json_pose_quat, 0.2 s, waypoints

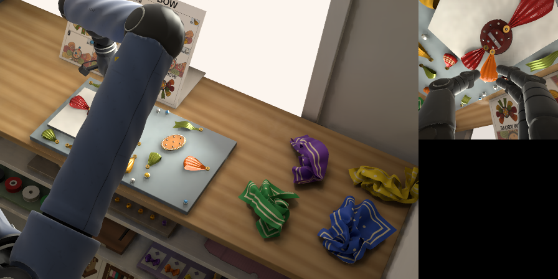R 657 311 63, 11 -21 -97, 40 91 -15, 32, tips 0 -28 176, 15 26 177, -15 27 178. Camera -128 -841 1416, 48 48 -73, 76 -64 8
{"arm": {"position": [0.657, 0.311, 0.063], "rotation": [0.076, 0.197, 0.973, -0.092], "gripper": 0.032, "thumb": [0.000, -0.028, 0.176], "index": [0.015, 0.026, 0.177], "middle": [-0.015, 0.027, 0.178]}}

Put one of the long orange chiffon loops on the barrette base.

{"arm": {"gripper": 0.017, "thumb": [0.000, -0.019, 0.174], "index": [0.015, 0.020, 0.176], "middle": [-0.015, 0.019, 0.175]}}
